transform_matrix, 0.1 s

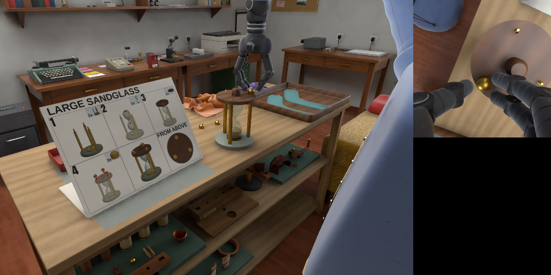R 594 -228 228, 0 0 -100, 94 34 0, 25, tips 0 -24 177, 15 23 178, -15 23 178. Base. Camera 25 578 493, 63 -64 -44, -71 -70 -1
matrix: -0.335 0.942 0.000 0.594 0.942 0.335 -0.002 -0.228 -0.002 0.000 -1.000 0.228; gripper: 0.025; thumb: 0.000 -0.024 0.177; index: 0.015 0.023 0.178; middle: -0.015 0.023 0.178
base: 0.000 0.000 0.000

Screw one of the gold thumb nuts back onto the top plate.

matrix: -0.688 0.726 0.000 0.595 0.726 0.688 -0.001 -0.229 0.000 -0.001 -1.000 0.229; index: 0.015 0.024 0.178
